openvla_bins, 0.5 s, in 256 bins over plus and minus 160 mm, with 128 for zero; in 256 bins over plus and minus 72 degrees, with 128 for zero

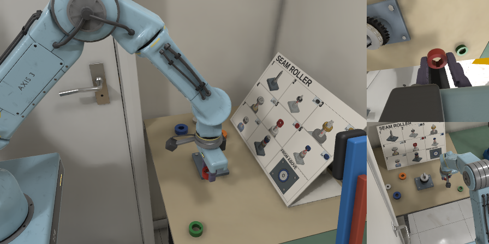R 61 119 776, 0 80 59, 30 57 -77, 34. Base. Camera 668, 0 -80 -60

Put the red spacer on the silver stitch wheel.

130 106 129 128 129 129 0 128 128 128
